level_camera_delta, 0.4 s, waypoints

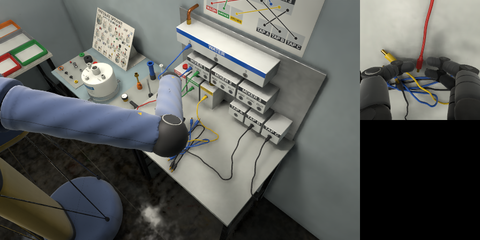R -103 1135 770, 7 100 -6, 62 0 78, 22, tips 0 -23 159, 15 22 160, -15 22 160. Base. Camera 1961, -5 80 60, 100 6 0

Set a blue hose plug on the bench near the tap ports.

R499466485500450500501t500499501i500500500m500500500 B500500500
